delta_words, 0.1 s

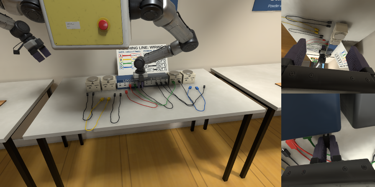R -8 488 1040, 1 100 0, 99 -1 16, 12. L -575 241 940, 47 88 7, -15 0 99, 94. Base. Camera 1270, -1 47 88, 100 2 0

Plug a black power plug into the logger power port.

R left 2 down 1 away 11 tipaway 0 close 12 L right 0 B500500500
